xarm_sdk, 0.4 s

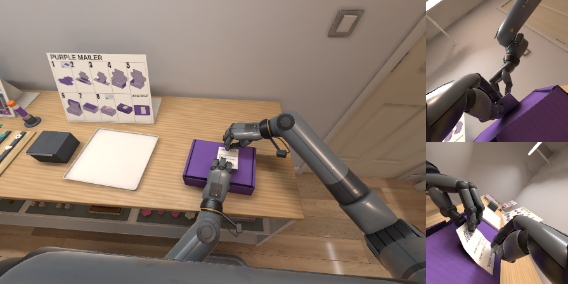R 505 -28 931, 3 37 -93, 8 92 38, 0, tips 16 47 121, 24 52 124, 6 50 124, -13 51 121. L 425 -14 931, 85 -9 -51, -50 11 -86, 0, tips 17 -41 123, 24 -53 124, 6 -52 124, -13 -49 120. Base. Camera 123 5 1479, 59 5 -81, 8 -100 0
right.set_servo_cartesian([504.7, -28.1, 931.1, 158.0, 0.0, 175.0])
right.set_gripper_position(0)
right.move_thumb(15.7, 46.8, 121.3)
right.move_index(24.0, 52.5, 124.3)
right.move_middle(5.6, 50.0, 124.0)
right.move_ring(-13.0, 51.3, 120.9)
left.set_servo_cartesian([425.3, -13.9, 931.3, -120.9, 2.6, -97.5])
left.set_gripper_position(0)
left.move_thumb(17.1, -41.1, 123.0)
left.move_index(24.1, -53.3, 124.2)
left.move_middle(5.6, -52.0, 124.4)
left.move_ring(-12.7, -48.6, 120.3)
base.move(0.0, 0.0, 0.0)

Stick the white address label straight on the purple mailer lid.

right.set_servo_cartesian([502.2, -30.0, 913.3, 158.0, 0.0, 175.0])
right.move_thumb(22.8, 78.0, 101.9)
right.move_index(22.0, 31.5, 113.3)
right.move_middle(5.6, 40.1, 118.3)
right.move_ring(-13.4, 51.2, 120.9)
left.set_servo_cartesian([425.3, -13.8, 931.3, -120.8, 2.6, -97.6])
left.move_thumb(18.1, -53.1, 118.0)
left.move_index(23.1, -47.0, 121.7)
left.move_middle(5.6, -45.5, 120.9)
left.move_ring(-12.7, -47.6, 120.3)
base.move(-0.1, 0.0, 0.0)
